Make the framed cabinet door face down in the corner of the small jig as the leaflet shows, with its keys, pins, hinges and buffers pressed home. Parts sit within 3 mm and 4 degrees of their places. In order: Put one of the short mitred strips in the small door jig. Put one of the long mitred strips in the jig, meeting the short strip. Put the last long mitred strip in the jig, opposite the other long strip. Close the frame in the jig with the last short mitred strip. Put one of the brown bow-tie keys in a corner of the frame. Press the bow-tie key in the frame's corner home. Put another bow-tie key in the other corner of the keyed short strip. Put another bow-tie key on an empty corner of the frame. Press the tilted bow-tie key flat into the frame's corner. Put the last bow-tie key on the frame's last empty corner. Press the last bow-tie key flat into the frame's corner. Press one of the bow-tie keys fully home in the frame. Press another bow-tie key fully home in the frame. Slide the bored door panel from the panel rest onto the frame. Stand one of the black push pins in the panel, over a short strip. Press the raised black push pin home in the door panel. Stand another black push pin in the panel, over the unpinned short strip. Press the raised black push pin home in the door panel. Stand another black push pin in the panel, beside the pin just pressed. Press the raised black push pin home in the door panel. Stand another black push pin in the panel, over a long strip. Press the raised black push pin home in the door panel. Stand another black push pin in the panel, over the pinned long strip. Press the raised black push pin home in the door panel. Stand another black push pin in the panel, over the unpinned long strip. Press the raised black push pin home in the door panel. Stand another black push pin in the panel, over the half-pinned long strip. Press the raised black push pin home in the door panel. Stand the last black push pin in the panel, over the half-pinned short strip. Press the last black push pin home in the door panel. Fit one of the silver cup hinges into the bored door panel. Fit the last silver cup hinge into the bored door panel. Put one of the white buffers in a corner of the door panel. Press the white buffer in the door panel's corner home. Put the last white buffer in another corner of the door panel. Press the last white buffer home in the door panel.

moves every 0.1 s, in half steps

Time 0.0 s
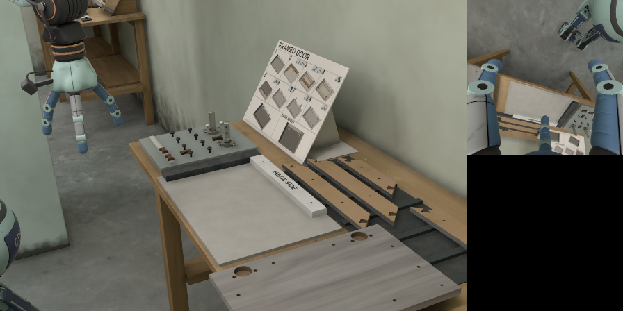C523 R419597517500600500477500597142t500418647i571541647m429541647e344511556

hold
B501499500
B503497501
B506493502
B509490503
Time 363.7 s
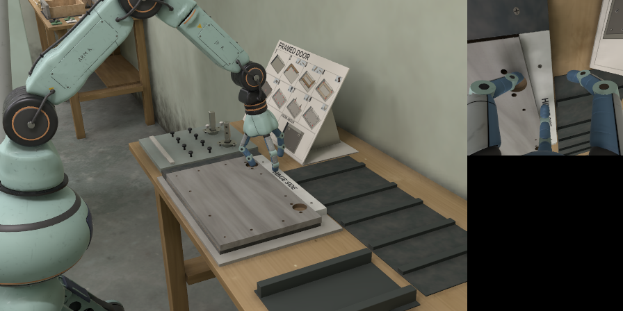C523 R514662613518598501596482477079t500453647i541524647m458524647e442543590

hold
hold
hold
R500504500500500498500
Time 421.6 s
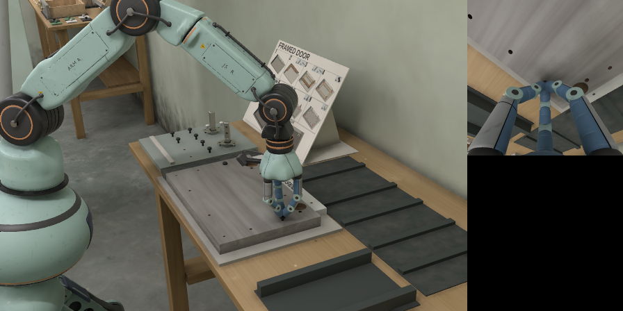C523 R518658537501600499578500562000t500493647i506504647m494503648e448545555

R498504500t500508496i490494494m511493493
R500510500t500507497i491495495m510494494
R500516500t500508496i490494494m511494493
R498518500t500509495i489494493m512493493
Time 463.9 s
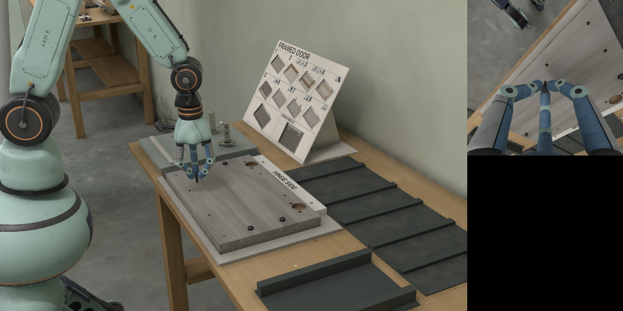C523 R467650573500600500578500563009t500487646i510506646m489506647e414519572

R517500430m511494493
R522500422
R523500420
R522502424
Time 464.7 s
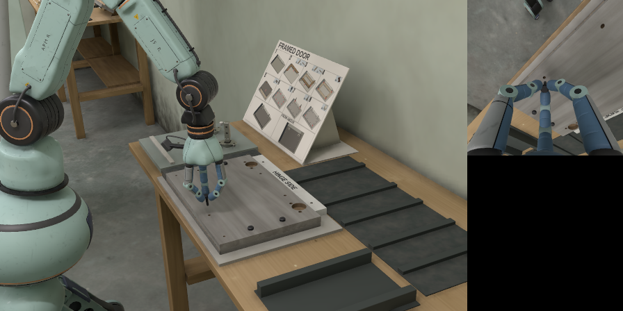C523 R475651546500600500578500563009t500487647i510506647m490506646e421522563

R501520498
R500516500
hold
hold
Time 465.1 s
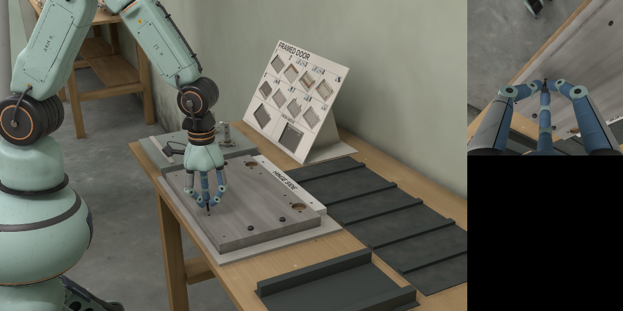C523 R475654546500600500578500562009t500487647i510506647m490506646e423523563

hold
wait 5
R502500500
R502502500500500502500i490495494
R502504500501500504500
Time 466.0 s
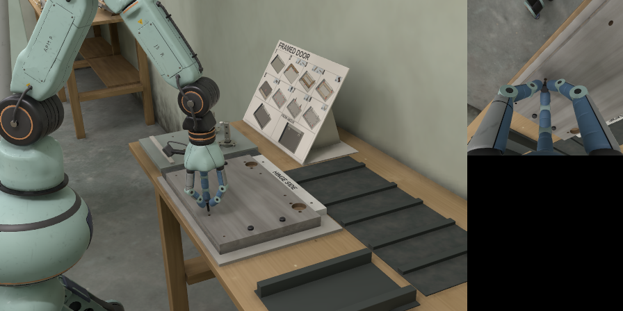C523 R475655546499600500578501562009t500487647i510506647m489506646e424524563

R502506500499500504500
R502506500499500504500
R502506500501500504500
R504506499501500504500
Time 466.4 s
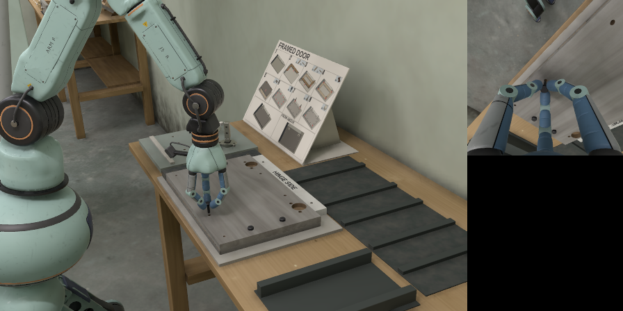C523 R475656546496600500578503562009t500487647i510506646m489506646e426525562

R502504500499500504500
R502504501
R502502501500500502500
hold
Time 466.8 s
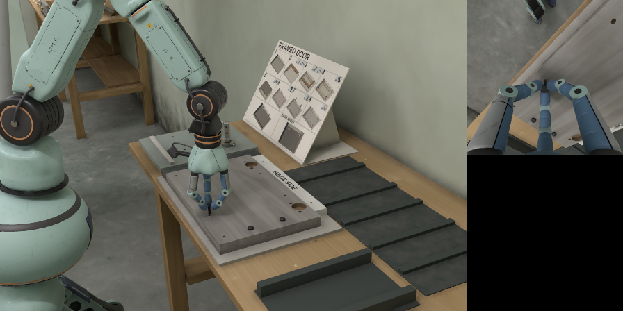C523 R476657546494600500578505562009t500487647i510506646m489506646e428526562

hold
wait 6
R498500500
hold
R499502502
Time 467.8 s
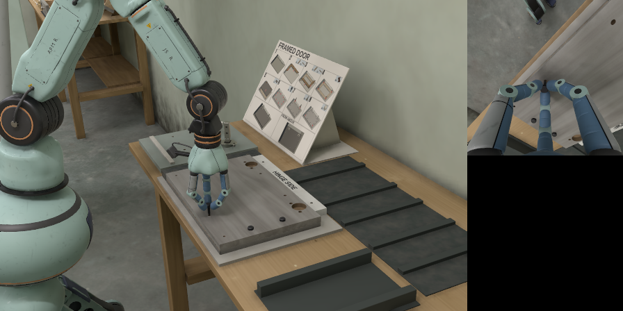C523 R476657546494600500578505562009t500487647i510506646m489506646e427526562

hold
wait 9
R500502500
R500504500
R500504500
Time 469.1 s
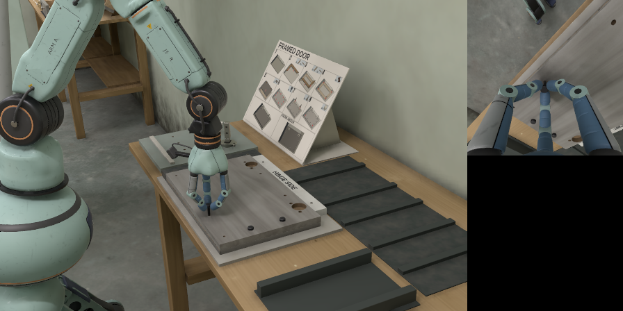C523 R476657546494600500578505562009t500487647i510506646m489506646e428526562

R500504500
R500504500
R500504500
R500504502
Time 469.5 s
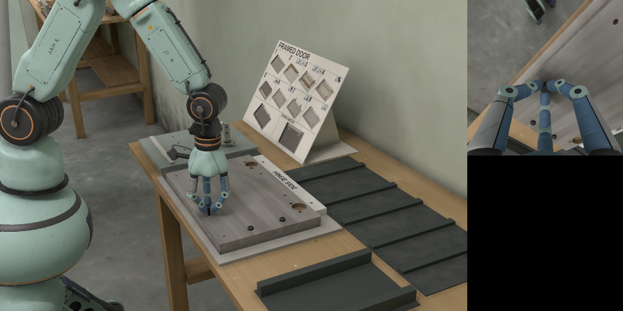C523 R475658546494600500578505562009t500487647i510506646m489506646e428527562

R500504502
R500504500
R500504500m509494495
R498504500
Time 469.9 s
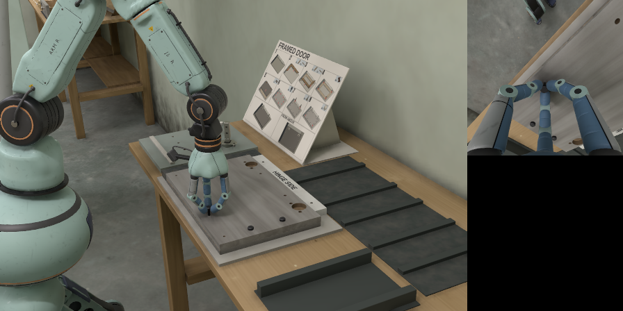C523 R476659546494600500578505562009t500487647i510506646m489506646e429527562

hold
R500500500
hold
hold
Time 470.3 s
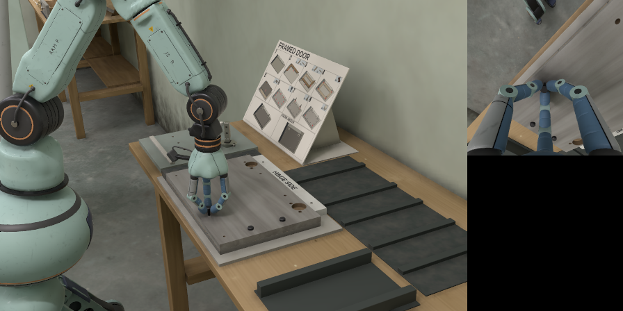C523 R475659546494600500578505562009t500487647i510506646m489506646e429527562

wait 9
Rt500504498i496497498m505497498
Rt500501500i499500500m501500500
Rt500498500i502501500m498501500
Rt500496500i503502500m496502500
Rt500494499i506503499m495503499
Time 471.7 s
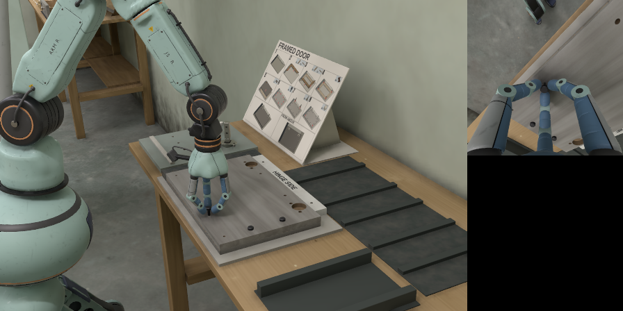C523 R475659546494600500578505562014t500484647i512507647m487507647e429527562

Rt500496500i505503500
Rm498502500
hold
R500498500t500501500
R500496500
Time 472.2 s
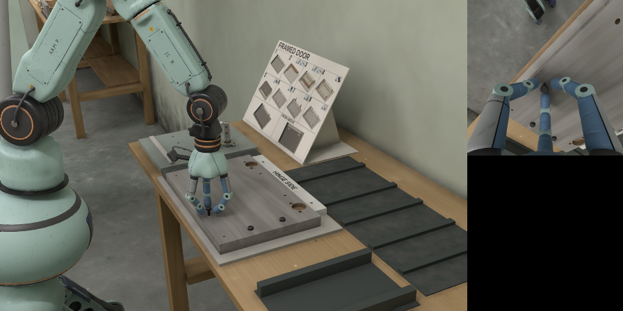C523 R475659546494600500578505562023t500480647i516509646m483510646e429527562

R502494500500500498500
R502492500499500496500
R500490498501500496500
R498490499500500494500
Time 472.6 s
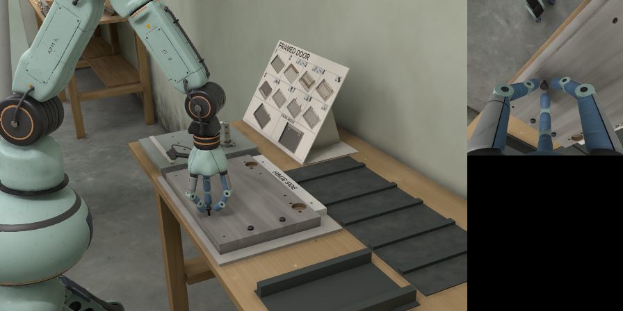C523 R476657546496600500578503562022t500481647i516509646m483510646e427526562

R498490499
R500490498499500496500
R500494498
R498496499501500498500
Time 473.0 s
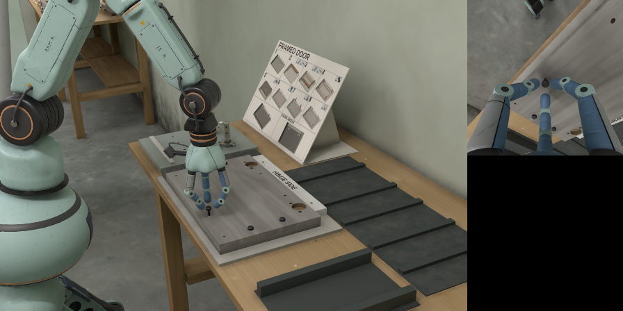C523 R476655546499600499578501562022t500481647i516509646m483510646e425524562

hold
R500498500
hold
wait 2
Rt500505500i496498500m504497500
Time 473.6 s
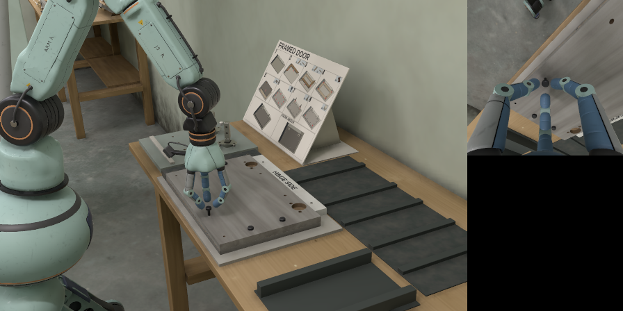C523 R475655546500600500578500562022t500481647i516509646m483510646e424524562

hold
Rt500505500i496498500
Rt500505500i496497500m504498500
Rt500505500i496497500m504498500
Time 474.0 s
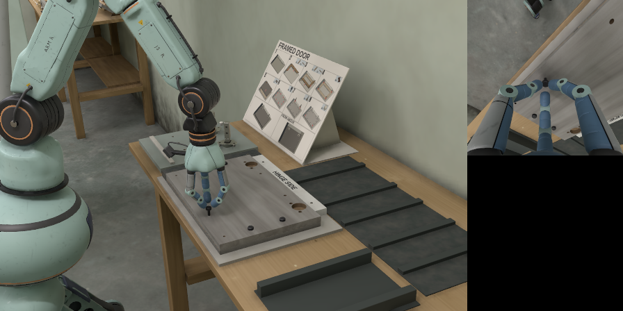C523 R475655546500600500578500562012t500487647i512507647m487507647e424524562

Rt500505500i496497500m504498500
Rt500505500i495498500m504497500
Rt500505500i495498500m504497500
Ri495497500m505497500
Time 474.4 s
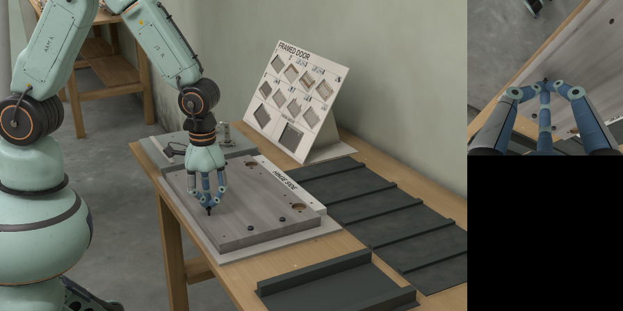C523 R475655546500600500578500562002t500493647i508505647m491505647e424524562

Rt500502499i498498499m502499499
Rt500506497i493495496m507496496
Rt500510495i489493493m511494493
Rt500511495i488493493m511493493
Rt500510495
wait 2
R500502500
R500504500
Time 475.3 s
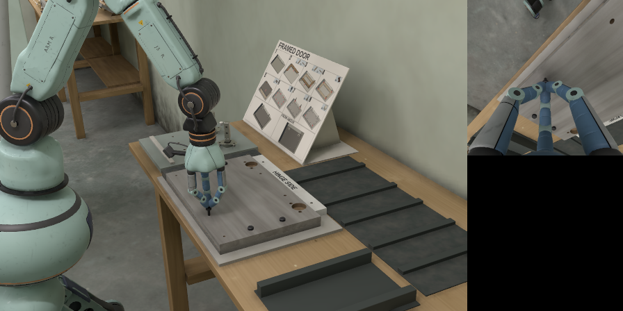C523 R475655546500600500578500562000t500495647i506504647m493504647e424524562

R500504500
R500506500
R500508500
R500508500
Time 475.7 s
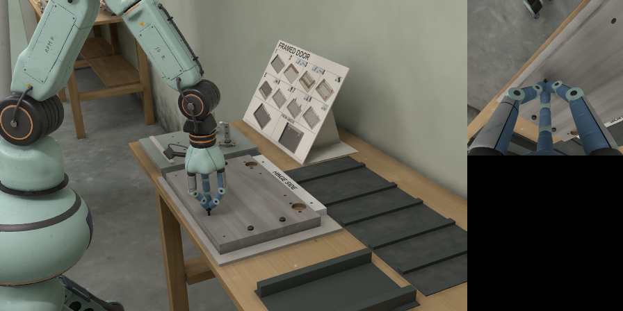C523 R475656546500600500578500562000t500495647i506504647m493504647e425524562

R500510500
R500512498
R500514498
R500512500
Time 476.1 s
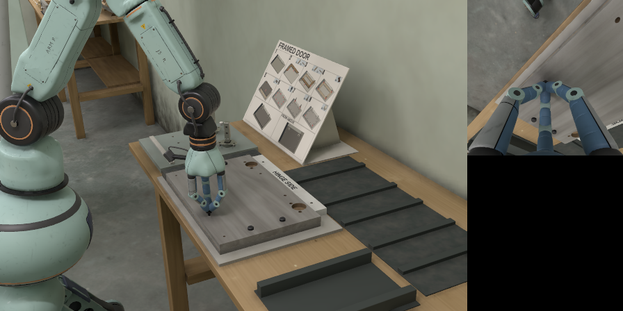C523 R475658546500600500578500562000t500495647i506504647m493504647e426525562

R498512500
R500500500
hold
hold
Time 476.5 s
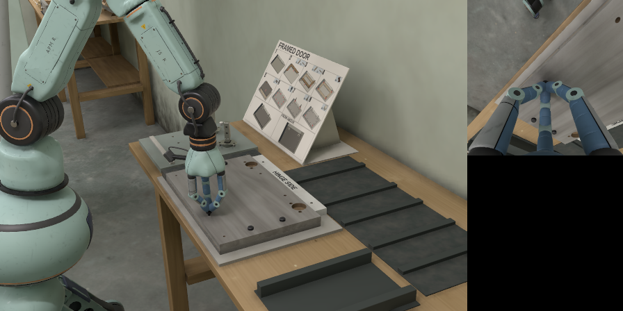C523 R475658546500600500578500562000t500495647i506505647m493504647e426525562

hold
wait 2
R500502500
R500508500
R500512500t500507496i492494495m508495495
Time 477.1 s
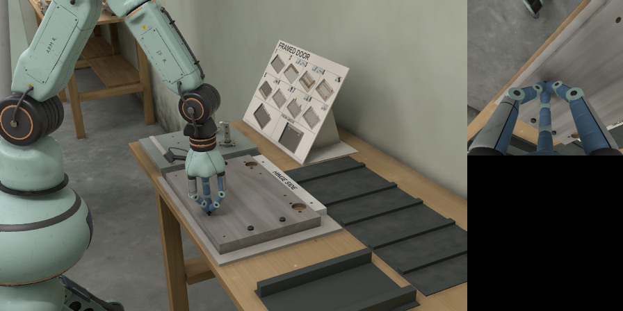C523 R475658546500600500578500562000t500495647i506505647m493504647e426525562

R500514498
R500516498
Rm508495496
R500514500
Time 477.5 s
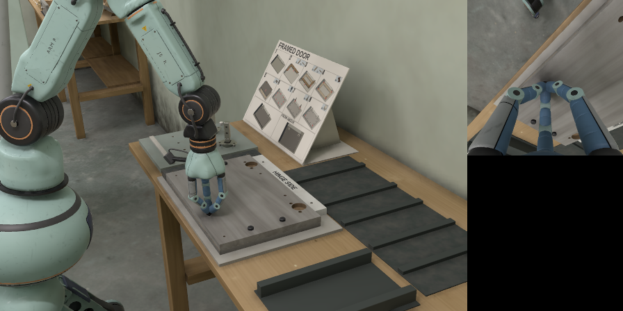C523 R475659546500600500578500562000t500494647i506505647m493504647e427526562

R498514500
R498516500
hold
R500514500
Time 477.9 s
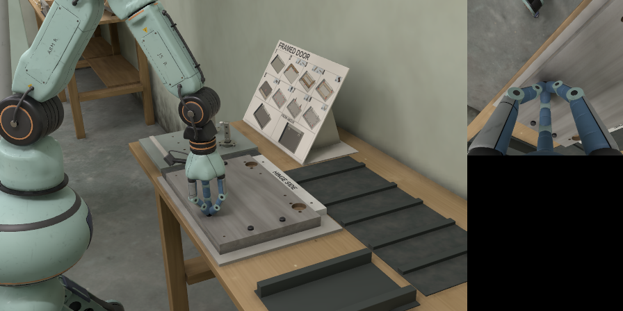C523 R475660546500600500578500562000t500494647i506505647m493504647e428526562

R500514500
R500516498
hold
R498518500
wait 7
R502492500t500506497i493495495m507495496
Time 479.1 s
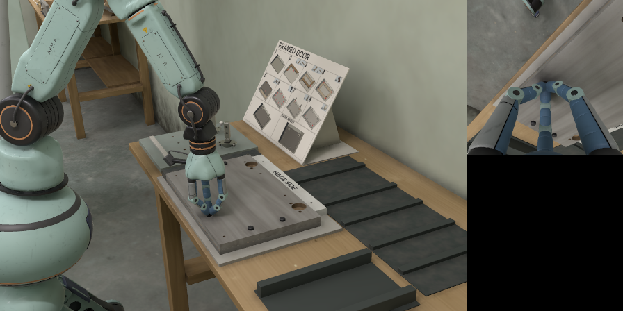C523 R475660546501600500578500562000t500494647i506505647m493504647e428526562

R500484500t500498499i499499498m500499498
R497480505t500489499i508504499m492504499
R494478516t500486500i511506500m489506500
R491478537
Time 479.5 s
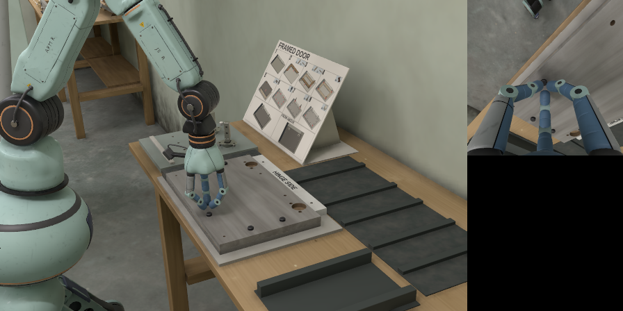C523 R475656547500600500578500562012t500485646i511507646m488507646e424524563

R488484559
R482488575
R479492582500500500500
R479496580
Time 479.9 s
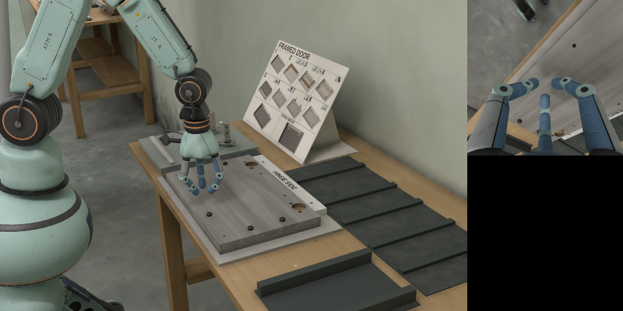C523 R472653560500600499578500562025t500480647i517510647m482510647e419521569

R480498577
R481500573
R484500566
R486500566
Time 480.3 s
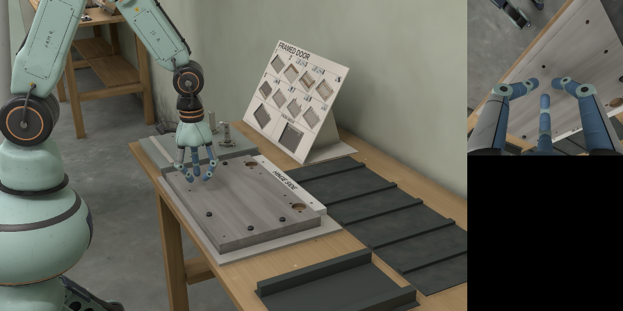C523 R467653578500600499578500562025t500480647i517511647m482510647e416520574

R488502565
R485502564
R485500564
R486500566
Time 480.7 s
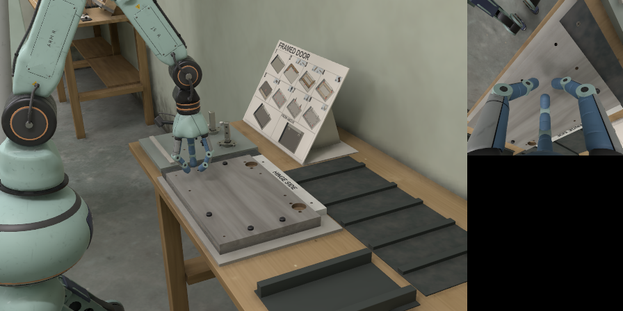C523 R464653593500600499578500562025t500480647i517511647m482510647e415520579

R488502567
R490502566
R489502565
R487502563
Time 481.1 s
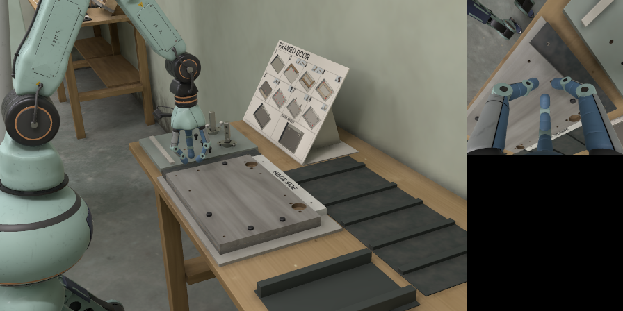C523 R461653607500600499578500562025t500480647i517511647m482510647e415521584

R487500563
R488498565
R488498567
R486500567
